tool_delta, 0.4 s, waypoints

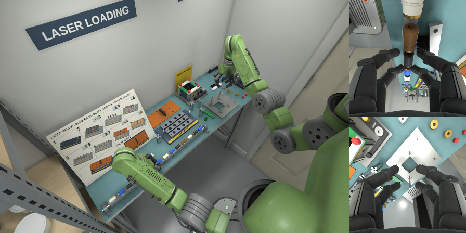R 282 708 813, 0 100 6, 100 0 -3, 30, tips 19 -23 146, 18 23 146, -18 23 146, -18 -23 146. L -96 838 365, 33 89 31, -68 0 73, 30, tips 18 23 147, 18 -22 146, -18 -14 148, -18 15 148. Base. Camera 874, 0 78 62, 100 0 0

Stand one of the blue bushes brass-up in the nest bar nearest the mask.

R500500500500500500499t500500500i500499500m500500500r500500500 L490501485t500500500m500507497r500493498 B500500500
